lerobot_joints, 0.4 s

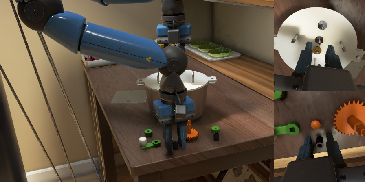R joints 13 -3 73 0 -70 -104, 375 -287 17, 0 -1 -100, 100 1 0, 28. L joints -42 23 67 0 -91 -70, 447 -117 174, 0 0 -100, -92 38 0, 28. Torso joints 845. Base. Camera 129 -961 447, 21 91 -36, 96 -25 -8
{"right_j1.pos": 13.5, "right_j2.pos": -3.0, "right_j3.pos": 72.8, "right_j4.pos": -0.3, "right_j5.pos": -69.8, "right_j6.pos": -104.0, "right_grip.pos": 30, "left_j1.pos": -42.3, "left_j2.pos": 23.3, "left_j3.pos": 67.3, "left_j4.pos": 0.0, "left_j5.pos": -90.8, "left_j6.pos": -70.2, "left_grip.pos": 30, "t1.pos": 845.0, "forward.pos": 0.0, "left.pos": 0.0, "turn_left.pos": 0.0}

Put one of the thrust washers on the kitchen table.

{"right_j1.pos": 13.5, "right_j2.pos": -3.0, "right_j3.pos": 72.8, "right_j4.pos": -0.3, "right_j5.pos": -69.8, "right_j6.pos": -104.0, "right_grip.pos": 30, "left_j1.pos": -42.2, "left_j2.pos": 24.2, "left_j3.pos": 59.2, "left_j4.pos": 0.2, "left_j5.pos": -83.2, "left_j6.pos": -70.8, "left_grip.pos": 30, "t1.pos": 845.0, "forward.pos": 0.1, "left.pos": 0.1, "turn_left.pos": 0.0}
